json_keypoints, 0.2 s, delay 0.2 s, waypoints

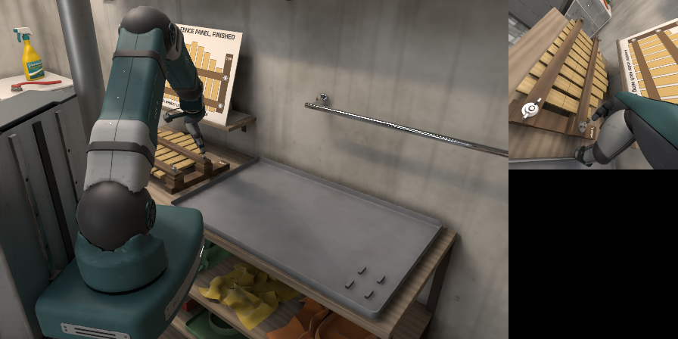R -18 643 127, 28 -1 -96, -47 87 -14, 36, tips 15 13 125, 15 84 125, 6 43 74. Base. Camera 369 -480 650, -16 87 -46, 98 19 0
{"arm": {"points": [-51.2, 643.8, 242.0, -4.8, 618.9, 130.6, -31.2, 667.4, 122.7], "thumb": [15.3, 12.7, 124.6], "index": [15.2, 83.6, 125.2], "middle": [6.2, 43.3, 74.2]}, "base": [0.0, 0.0, 0.000]}

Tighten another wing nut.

{"arm": {"points": [-76.1, 636.5, 226.6, -9.3, 650.9, 126.5, -34.5, 672.7, 118.7], "thumb": [15.4, 25.9, 124.1], "index": [15.5, 64.8, 125.2], "middle": [6.6, 43.9, 74.2]}}
